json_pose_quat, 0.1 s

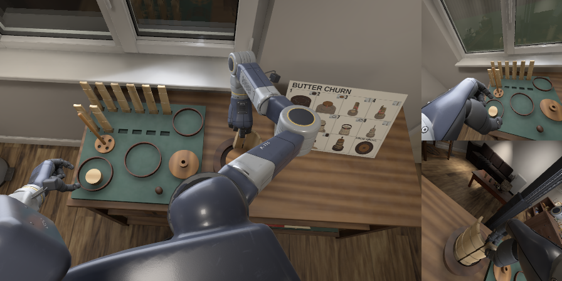R 343 -476 261, -3 0 -100, -90 45 2, 5, tips 15 36 124, 24 55 126, 6 56 124, -10 43 56, -22 42 51. L 399 61 366, 0 -42 -91, -100 0 0, 29, tips 15 -16 124, 15 -77 126, 6 -43 74, -10 -40 66, -21 -39 59. Base. Camera 9 -177 1195, 34 -18 -92, -46 -89 0
{"right": {"position": [0.343, -0.476, 0.261], "rotation": [0.012, 0.527, -0.850, -0.005], "gripper": 0.005, "thumb": [0.015, 0.036, 0.124], "index": [0.024, 0.055, 0.126], "middle": [0.006, 0.056, 0.124], "ring": [-0.010, 0.043, 0.056], "little": [-0.022, 0.042, 0.051]}, "left": {"position": [0.399, 0.061, 0.366], "rotation": [0.153, 0.689, -0.692, 0.151], "gripper": 0.029, "thumb": [0.015, -0.016, 0.124], "index": [0.015, -0.077, 0.126], "middle": [0.006, -0.043, 0.074], "ring": [-0.010, -0.040, 0.066], "little": [-0.021, -0.039, 0.059]}, "base": [0.000, 0.000, 0.000]}

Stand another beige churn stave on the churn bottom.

{"right": {"position": [0.343, -0.479, 0.253], "rotation": [0.012, 0.504, -0.863, -0.006], "gripper": 0.000, "thumb": [0.020, 0.059, 0.115], "index": [0.021, 0.043, 0.121], "middle": [0.005, 0.046, 0.120], "ring": [-0.010, 0.042, 0.056]}, "left": {"middle": [0.006, -0.043, 0.075], "little": [-0.021, -0.039, 0.060]}}
